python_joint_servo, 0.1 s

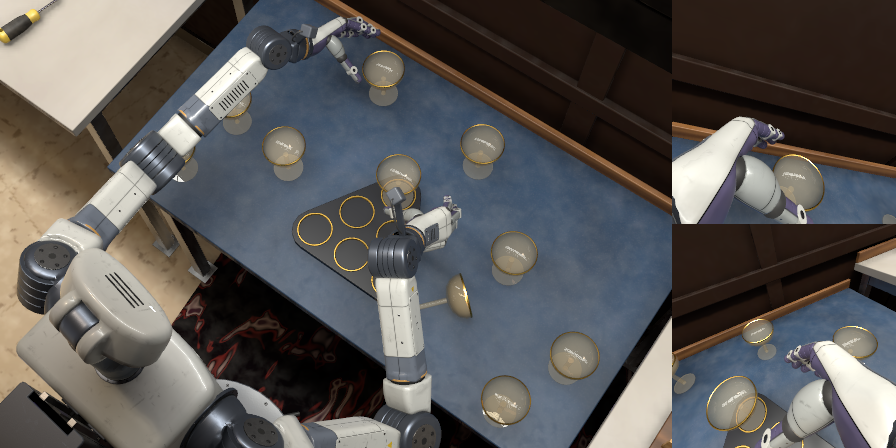R joints 41 27 -32 111 24 -86 95, 628 -121 933, 33 60 -72, 78 -60 -14, 96, tips 15 -13 123, 21 105 124, 4 106 126, -13 107 122, -27 102 104. L joints 60 18 -26 47 55 -44 39, 836 186 908, 30 -74 -60, -92 -38 0, 96, tips 15 13 123, 21 -104 125, 4 -106 125, -13 -107 122, -28 -104 102. Torso joints 619. Base. Camera 39 -521 2560, 26 28 -92, 65 -76 -5
right.servo_j([0.718, 0.470, -0.551, 1.936, 0.421, -1.501, 1.656])
right.gripper.move(0.096)
right.move_thumb(0.015, -0.013, 0.123)
right.move_index(0.021, 0.105, 0.124)
right.move_middle(0.004, 0.106, 0.126)
right.move_ring(-0.013, 0.107, 0.122)
right.move_little(-0.027, 0.102, 0.104)
left.servo_j([1.040, 0.313, -0.462, 0.828, 0.967, -0.761, 0.688])
left.gripper.move(0.096)
left.move_thumb(0.015, 0.013, 0.123)
left.move_index(0.021, -0.104, 0.125)
left.move_middle(0.004, -0.106, 0.125)
left.move_ring(-0.013, -0.107, 0.122)
left.move_little(-0.028, -0.104, 0.102)
torso.move(0.619)
base.move(0.000, 0.000, 0.000)

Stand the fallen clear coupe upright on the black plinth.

right.servo_j([0.695, 0.557, -0.475, 2.006, 0.514, -1.654, 1.706])
right.move_little(-0.028, 0.104, 0.102)
left.servo_j([1.041, 0.313, -0.463, 0.829, 0.965, -0.761, 0.690])
left.move_index(0.021, -0.106, 0.125)
left.move_middle(0.004, -0.107, 0.125)
left.move_ring(-0.013, -0.107, 0.121)
